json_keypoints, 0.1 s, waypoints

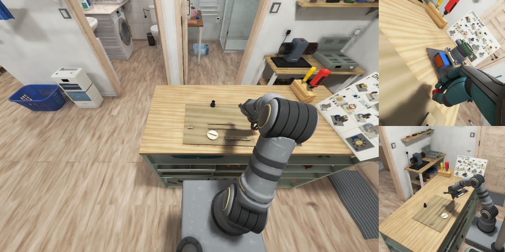R 460 -213 66, 0 0 -100, 13 -99 0, 8, tips 13 29 104, 20 50 105, 5 50 106. Base. Head 0 53. Camera 14 158 675, 60 0 -80, 0 -100 0
{"arm": {"points": [459.5, -213.3, 185.6, 457.7, -198.8, 65.6, 461.5, -227.0, 65.5], "thumb": [13.1, 29.0, 104.4], "index": [20.1, 50.4, 104.7], "middle": [5.4, 49.8, 105.7]}, "base": [0.0, 0.0, 0.000], "head": [-0.001, 0.924]}

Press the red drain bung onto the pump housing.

{"arm": {"points": [455.6, -250.2, 215.6, 454.3, -239.7, 95.7, 456.9, -259.5, 95.6], "thumb": [13.1, 35.4, 102.5], "index": [20.0, 49.1, 104.8], "middle": [5.3, 45.9, 104.1]}, "base": [-0.1, 0.6, 0.000], "head": [0.001, 0.924]}
